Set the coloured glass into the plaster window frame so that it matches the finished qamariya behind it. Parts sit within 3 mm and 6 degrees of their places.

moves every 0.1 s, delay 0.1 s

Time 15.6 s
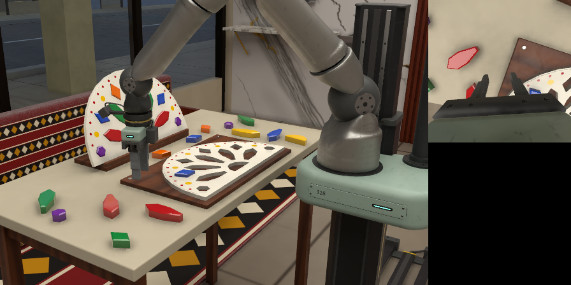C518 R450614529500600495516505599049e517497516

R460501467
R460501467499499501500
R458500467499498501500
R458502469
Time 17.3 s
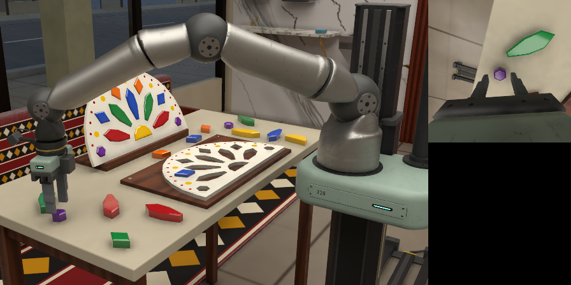C518 R412621499500600495511505599049e498528505

R501510501
R500506500
R500502500
hold
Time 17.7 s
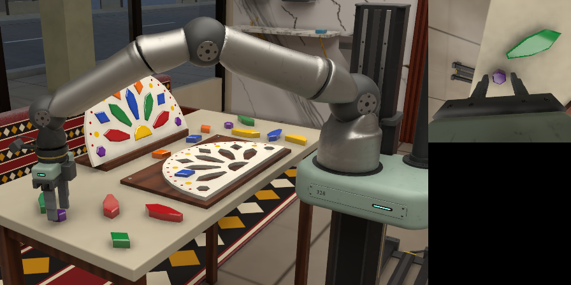C518 R412624499500600495511505599049e498530505

hold
R500500499500500500471
hold
R500500500
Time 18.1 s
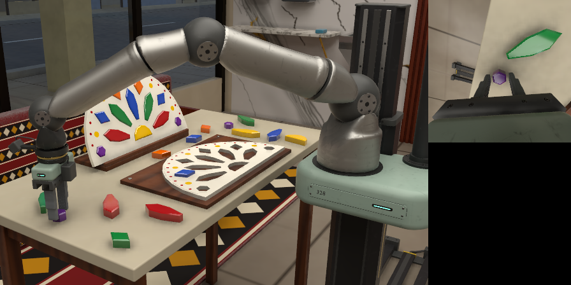C518 R412624499500600495511505599029e498530505

hold
R500499500
R500490501
R500481501
R503477502
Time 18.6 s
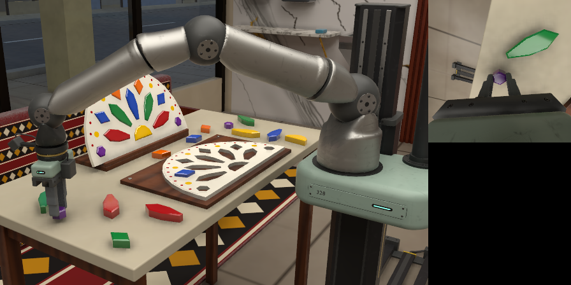C518 R412620499499600494511506599028e498527505

R506479502
R505486502
hold
hold
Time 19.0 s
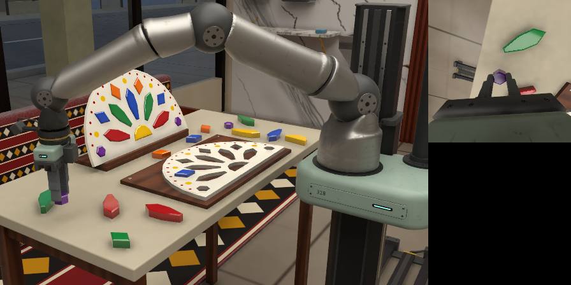C518 R414614500500600494511506599028e501523506

hold
R502499501
R507497503
R518495507
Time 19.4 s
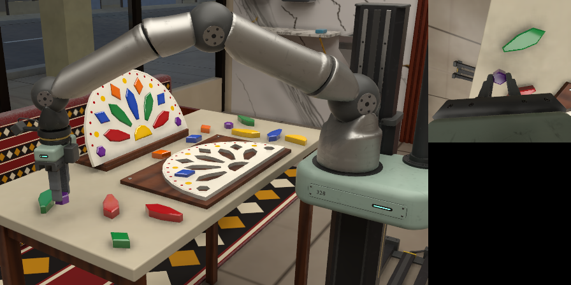C518 R415614500500600494511506599028e502521506

R529495511500499500500
R538495516500498500500
R545496518500498500500
R549498519500498500500
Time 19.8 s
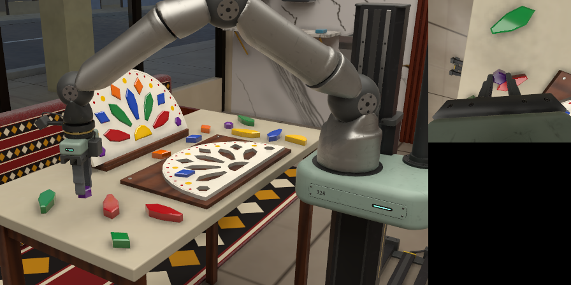C518 R431612507499600494509506599028e511506508

R550499519
R549500519500498499500
R549500518
R549500518500498499500
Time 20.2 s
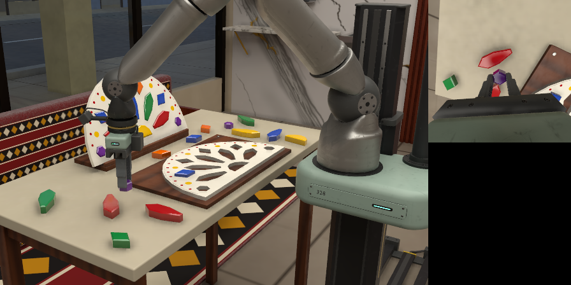C518 R453612515499600494506506600028e522493512

R549500519501498499500
R549500520501498499500
R549500519500498500500
R548502519
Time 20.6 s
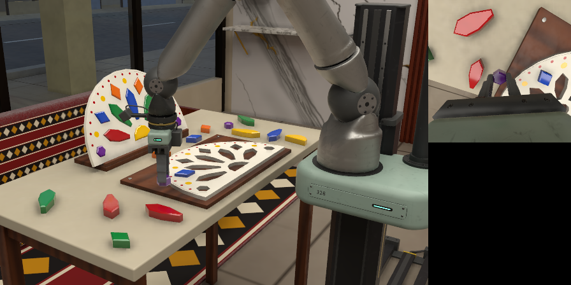C518 R475612523499600494503506600028e534484517

R546505517500499499500
R537508514500498499500
R527510510
R515510506
